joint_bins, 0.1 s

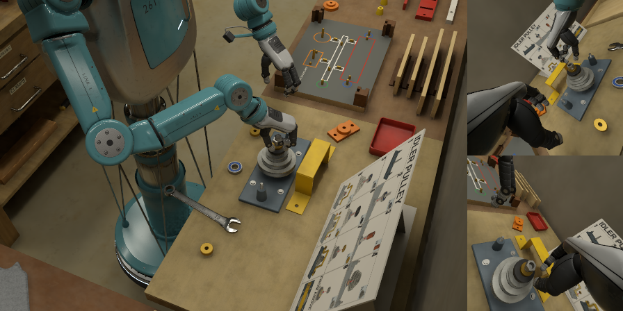R joints 34 29 -55 103 24 -65 33, 457 -95 985, 0 0 -100, 91 42 0, 8, tips 15 30 124, 16 63 126, 6 44 74. L joints 64 39 -99 121 21 -69 77, 384 90 1012, 0 0 -100, -94 34 0, 58, tips 15 -10 125, 24 -83 125, 6 -83 125. Torso joints 489. Base. Camera 730 -896 1899, -30 60 -74, 91 40 -4

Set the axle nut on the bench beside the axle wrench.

124 119 129 129 111 115 146 48 128 127 128 128 129 128 128 128 128 128 128 128 128 128 128 128 154 128 128 128 128 128 128 128 128 128 128 128 128 128
